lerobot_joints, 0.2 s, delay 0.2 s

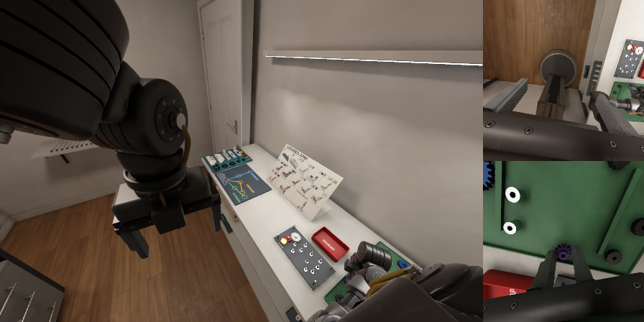R joints 7 -6 80 107 -31 -105 94, 204 -542 26, 0 0 -100, -59 81 0, 26. L joints 141 4 -93 119 -60 43 -144, 316 -1 537, 0 0 -100, 0 -100 0, 110. Torso joints 935. Base. Head -23 34. Camera 131 -35 800, 76 -32 -57, -39 -92 0
{"right_j1.pos": 6.7, "right_j2.pos": -5.5, "right_j3.pos": 80.3, "right_j4.pos": 107.1, "right_j5.pos": -30.7, "right_j6.pos": -104.8, "right_j7.pos": 93.6, "right_grip.pos": 24, "left_j1.pos": 141.2, "left_j2.pos": 3.6, "left_j3.pos": -93.3, "left_j4.pos": 119.2, "left_j5.pos": -59.6, "left_j6.pos": 43.3, "left_j7.pos": -143.5, "left_grip.pos": 100, "t1.pos": 935.4, "forward.pos": 0.0, "left.pos": 0.0, "turn_left.pos": 0.0, "pan.pos": -22.8, "tilt.pos": 34.4}

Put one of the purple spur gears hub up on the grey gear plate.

{"right_j1.pos": 6.7, "right_j2.pos": -5.5, "right_j3.pos": 80.2, "right_j4.pos": 107.1, "right_j5.pos": -30.6, "right_j6.pos": -104.8, "right_j7.pos": 93.6, "right_grip.pos": 3, "left_j1.pos": 141.2, "left_j2.pos": 3.6, "left_j3.pos": -93.3, "left_j4.pos": 119.2, "left_j5.pos": -59.6, "left_j6.pos": 43.3, "left_j7.pos": -143.6, "left_grip.pos": 100, "t1.pos": 935.4, "forward.pos": -0.1, "left.pos": 0.0, "turn_left.pos": 0.0, "pan.pos": -22.9, "tilt.pos": 34.4}
